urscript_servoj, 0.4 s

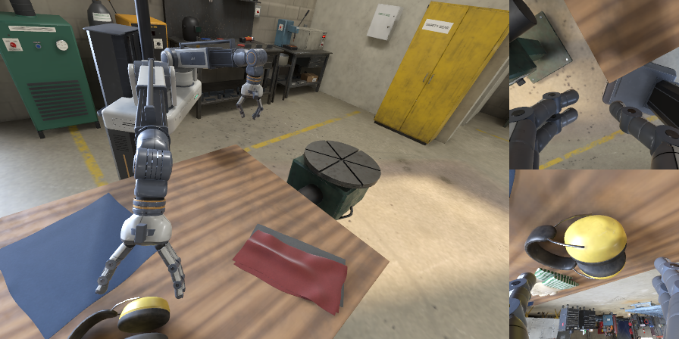R joints 67 92 248 -12 -56 -70, 328 -936 118, 7 -61 -79, 99 11 0, 126, tips 0 -75 145, 12 74 146, -12 74 146. L joints -38 104 121 0 -104 50, 467 -152 169, 0 0 -100, -98 -22 0, 34, tips 0 26 145, 12 -25 147, -12 -26 147. Torso joints 656. Camera 500 -1153 609, 3 80 -60, 99 7 14
servoj([1.1707, 1.6083, 0.248, -0.2118, -0.9699, -1.2182]) # right
rq_move(0) # right
set_thumb([0.000, -0.075, 0.145]) # right
set_index([0.012, 0.074, 0.146]) # right
set_middle([-0.012, 0.074, 0.146]) # right
servoj([-0.6545, 1.8103, 0.121, 0.0027, -1.8096, 0.8788]) # left
rq_move(187) # left
set_thumb([0.000, 0.026, 0.145]) # left
set_index([0.012, -0.025, 0.147]) # left
set_middle([-0.012, -0.026, 0.147]) # left
set_torso([0.656])

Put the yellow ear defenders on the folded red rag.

servoj([1.1817, 1.5935, 0.253, -0.1720, -0.9543, -1.2831]) # right
set_index([0.012, 0.074, 0.147]) # right
set_middle([-0.012, 0.074, 0.147]) # right
servoj([-0.6555, 1.8102, 0.122, 0.0024, -1.8101, 0.8796]) # left
rq_move(185) # left
set_index([0.012, -0.025, 0.146]) # left
set_middle([-0.012, -0.025, 0.147]) # left
